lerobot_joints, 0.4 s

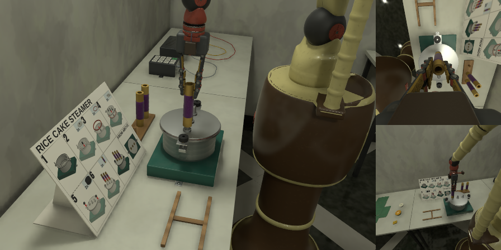R joints -35 -1 35 107 1 39 -63, 401 261 301, 0 1 -100, 99 11 0, 28. Torso joints 335. Base. Camera 141 1211 760, 22 -83 -51, -95 -30 6
{"j1.pos": -34.7, "j2.pos": -1.4, "j3.pos": 34.8, "j4.pos": 107.2, "j5.pos": 0.8, "j6.pos": 39.0, "j7.pos": -62.5, "grip.pos": 22, "t1.pos": 334.7, "forward.pos": 0.0, "left.pos": 0.0, "turn_left.pos": 0.0}

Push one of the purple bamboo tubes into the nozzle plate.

{"j1.pos": -34.7, "j2.pos": -0.9, "j3.pos": 35.3, "j4.pos": 107.2, "j5.pos": 0.9, "j6.pos": 38.0, "j7.pos": -62.6, "grip.pos": 0, "t1.pos": 334.7, "forward.pos": 0.0, "left.pos": 0.0, "turn_left.pos": 0.0}
